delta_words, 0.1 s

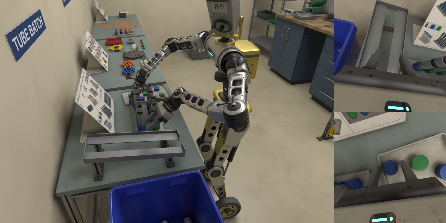R -274 814 1387, -49 86 -10, -20 0 98, 56. L -114 666 892, -75 65 -15, -19 0 98, 53. Base. Camera 1665, -2 55 83, 100 4 0

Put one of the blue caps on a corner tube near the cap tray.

R right 0 tipaway 0 close 45 L right 0 B500500500
